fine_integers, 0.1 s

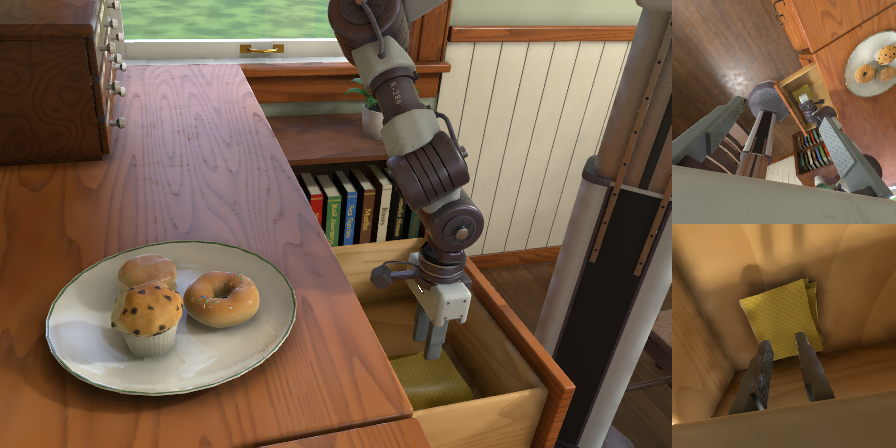R 374 -220 765, 1 0 -100, -71 -71 -1, 30. L 513 -47 1353, 0 0 -100, 0 -100 0, 104. Camera 1045 -46 1369, -77 -39 -51, -48 87 6
37363,-22038,76474,-28963,11955,-140,3007,51336,-4713,135293,-31409,-5,22,10400

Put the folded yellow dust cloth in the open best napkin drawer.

35470,-23910,76986,-28976,11952,-76,3007,51302,-4748,135310,-31396,-3,22,10400
